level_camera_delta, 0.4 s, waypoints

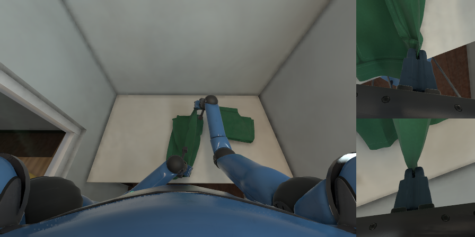R 135 756 577, -22 86 46, -97 -24 0, 3. L 44 779 152, 24 97 9, 87 -18 -47, 3. Base. Head 0 57. Camera 879, 0 84 54, 100 0 0

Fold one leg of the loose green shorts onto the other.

R502502500500500500503 L501501499500501500499 B500500500 E499500
